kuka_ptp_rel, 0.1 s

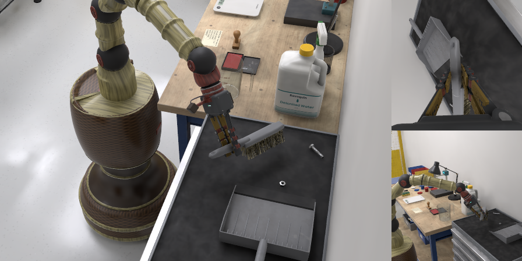R joints 37 4 33 67 -3 41 -89, 635 -461 1073, 44 -37 -82, -66 47 -58, 26. Torso joints 51. Camera 828 -1435 2141, -21 67 -71, 96 28 -2

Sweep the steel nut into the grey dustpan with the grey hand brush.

PTP_REL {A1 -1.87, A2 0.16, A3 0.12, A4 -0.34, A5 -4.93, A6 1.18, A7 8.49}
GRIP(0.0)
